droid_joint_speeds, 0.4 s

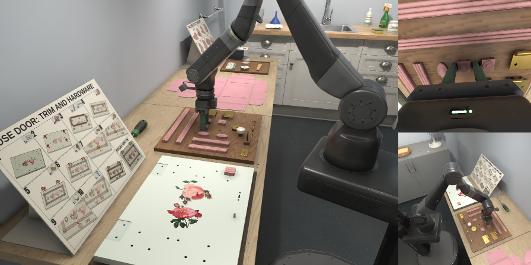R joints -9 50 86 0 44 -12, 577 18 14, 0 0 -100, 36 -93 0, 39. Torso joints 501. Base. Camera -24 922 545, 51 -73 -46, -82 -57 0

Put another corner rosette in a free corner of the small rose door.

[0.00, 0.00, 0.00, 0.00, 0.01, 0.00, 1.00, 0.000, 0.000, 0.000, 0.000]
